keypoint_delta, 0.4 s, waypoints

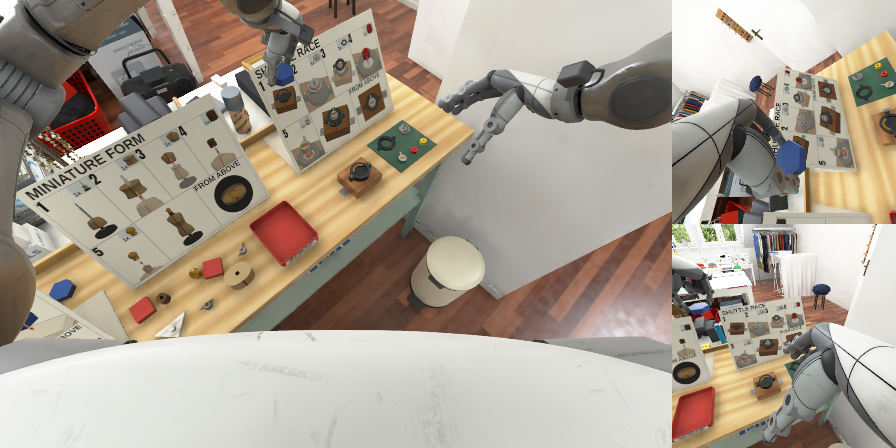R 206 372 382, -58 81 -4, -6 0 100, 104, tips 9 -10 133, 25 112 135, 7 113 135, -11 113 131. L -108 354 520, -25 96 9, -34 0 -94, 28, tips 13 -19 134, 16 -78 135, 7 -48 67, -11 -47 60. Base. Head 0 62. Camera 1571, -1 88 47, 100 1 0

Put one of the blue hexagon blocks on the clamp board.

R492498501502502500502502500 L492501501506500514496500486t500489498i501510498m500500500r500501500 B494581595 E500499
